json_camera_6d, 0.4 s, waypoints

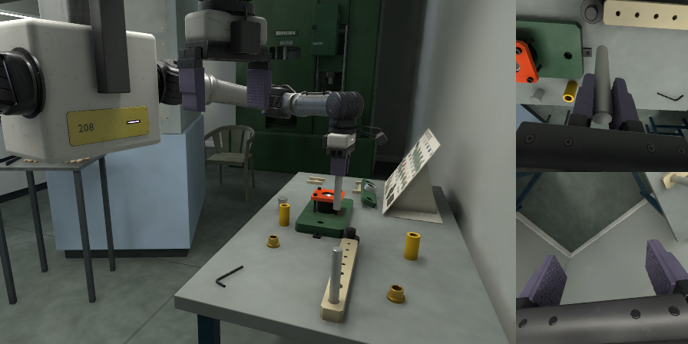R -40 -96 475, -1 97 26, 75 -16 64, 94. L 222 -5 975, -1 96 26, -46 23 -86, 20. Base. Camera 1288, 1 -97 -26
{"right": {"position": [-0.040, -0.096, 0.475], "rotation": [-0.658, -0.201, 0.726, 0.753, -0.161, 0.638], "gripper": 0.094}, "left": {"position": [0.222, -0.005, 0.975], "rotation": [0.888, 0.133, -0.441, -0.460, 0.229, -0.858], "gripper": 0.020}, "base": [0.000, 0.000, 0.000]}

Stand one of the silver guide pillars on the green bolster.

{"right": {"position": [-0.040, -0.096, 0.475], "rotation": [-0.658, -0.200, 0.726, 0.753, -0.160, 0.638], "gripper": 0.094}, "left": {"position": [0.249, -0.044, 1.118], "rotation": [0.991, 0.050, -0.122, -0.131, 0.259, -0.957], "gripper": 0.000}, "base": [0.000, 0.000, 0.000]}
